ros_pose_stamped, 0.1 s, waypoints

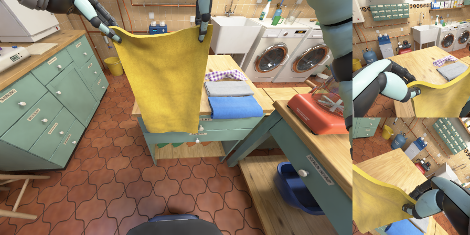R 549 -83 1154, -3 -1 -100, 100 1 -3, 1, tips 14 34 103, 17 48 105, 4 47 104. L 545 114 1153, -3 -64 -76, -100 2 2, 0, tips 13 -32 104, 18 -46 104, 3 -42 105. Base. Head -3 34. Camera 220 -5 1244, 64 -4 -76, -5 -100 1
right_pose: {position: {x: 0.5493, y: -0.0826, z: 1.1538}, orientation: {x: -0.704, y: -0.710, z: 0.013, w: 0.008}}
right_gripper: {position: 0.0006}
right_thumb: {thumb_x: 0.0135, thumb_y: 0.0343, thumb_z: 0.1034}
right_index: {index_x: 0.0167, index_y: 0.0479, index_z: 0.1047}
right_middle: {middle_x: 0.0038, middle_y: 0.0471, middle_z: 0.1044}
left_pose: {position: {x: 0.5455, y: 0.1138, z: 1.1531}, orientation: {x: 0.661, y: -0.667, z: 0.233, w: 0.252}}
left_gripper: {position: 0.0000}
left_thumb: {thumb_x: 0.0134, thumb_y: -0.0324, thumb_z: 0.1037}
left_index: {index_x: 0.0179, index_y: -0.0460, index_z: 0.1041}
left_middle: {middle_x: 0.0031, middle_y: -0.0422, middle_z: 0.1053}
base: {forward: 0.0000, left: 0.0000, turn_left: 0.000}
head: {pan: -0.052, tilt: 0.600}

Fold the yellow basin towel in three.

right_pose: {position: {x: 0.5423, y: -0.0819, z: 1.1535}, orientation: {x: -0.705, y: -0.709, z: 0.011, w: 0.013}}
right_gripper: {position: 0.0000}
right_thumb: {thumb_x: 0.0142, thumb_y: 0.0477, thumb_z: 0.0980}
right_index: {index_x: 0.0166, index_y: 0.0380, index_z: 0.1008}
right_middle: {middle_x: 0.0039, middle_y: 0.0436, middle_z: 0.1029}
left_pose: {position: {x: 0.5385, y: 0.1150, z: 1.1527}, orientation: {x: 0.664, y: -0.665, z: 0.232, w: 0.252}}
left_thumb: {thumb_x: 0.0146, thumb_y: -0.0482, thumb_z: 0.0980}
left_index: {index_x: 0.0167, index_y: -0.0376, index_z: 0.1010}
left_middle: {middle_x: 0.0041, middle_y: -0.0360, middle_z: 0.1024}
base: {forward: 0.0062, left: -0.0004, turn_left: 0.000}
head: {pan: -0.052, tilt: 0.602}
